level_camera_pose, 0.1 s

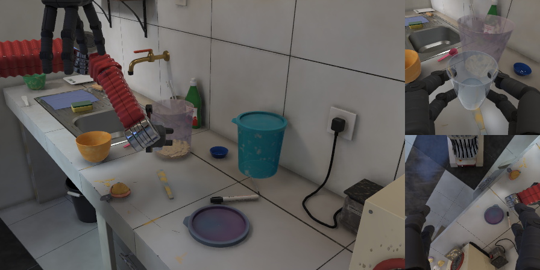R -230 150 665, 0 100 0, 12 0 99, 126, tips 18 -74 147, 18 74 147, -18 74 147, -18 -74 147. L -148 499 1060, 2 46 89, 100 -1 -2, 47, tips 18 31 147, 18 -33 147, -18 -31 146, -18 29 146. Camera 654, 0 42 91, 100 -1 0
R442537416500600500512500599126t500500500i500500500m500500500r500500500 L463625515502546589600499498047t500500500i500500500m500500500r500500500

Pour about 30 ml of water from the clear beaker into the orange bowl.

L456624515495548588600500505032t500485497i500522494m500522494r500480494
